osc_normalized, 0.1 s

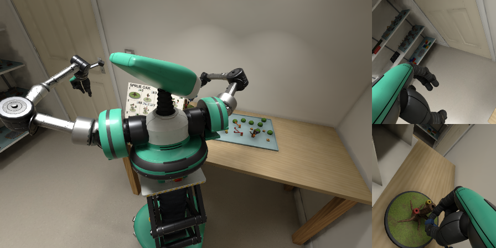R 603 -293 123, -1 -1 -100, 65 76 -2, 1, tips 15 35 124, 17 58 125, 7 45 63, -10 42 56, -22 42 51. L 475 368 332, 0 1 -100, -85 -53 0, 45, tips 15 -16 124, 24 -76 125, 6 -77 125, -10 -40 66, -21 -39 59. Base. Camera -513 91 835, 74 -23 -63, -28 -96 3

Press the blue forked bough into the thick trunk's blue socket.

[0.044, 0.008, -0.029, -0.001, -0.006, -0.090, 1.00, 0.000, 0.000, 0.000, 0.000, 0.000, 0.000, 0.000, 0.000, 0.000, 0.000, 0.000, 0.000, 0.000, 0.000, 0.000, 0.000, 0.000, 0.000, 0.000, 0.000, 0.000, 0.05, 0.000, 0.000, 0.000, 0.000, 0.000, 0.000, 0.000, 0.000, 0.000, 0.000, 0.000, 0.000, 0.000, 0.000, 0.000, 0.000, 0.000, 0.000]
